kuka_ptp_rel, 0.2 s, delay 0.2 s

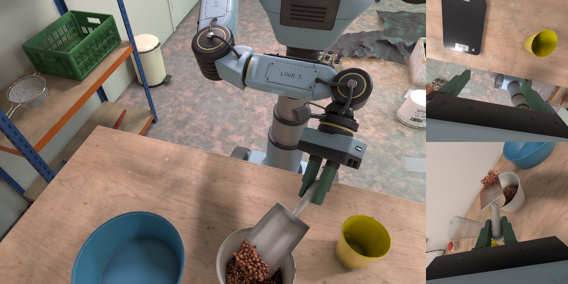R joints 75 -7 -85 77 22 -93 -55, 557 93 187, 78 -12 -62, -49 -73 -47, 21. L joints 88 60 -75 95 -90 103 -144, 460 359 246, 0 0 -100, 0 -100 0, 110. Torso joints 367. Camera 880 48 684, -60 -27 -75, -34 94 -7

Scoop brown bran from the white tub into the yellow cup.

R: PTP_REL {A1 -1.15, A2 0.06, A3 -6.31, A4 0.77, A5 -7.50, A6 -0.18, A7 2.83}
R: GRIP(0.0)
L: PTP_REL {A1 0.01, A2 -0.03, A3 0.00, A4 0.03, A5 0.00, A6 0.02, A7 0.05}
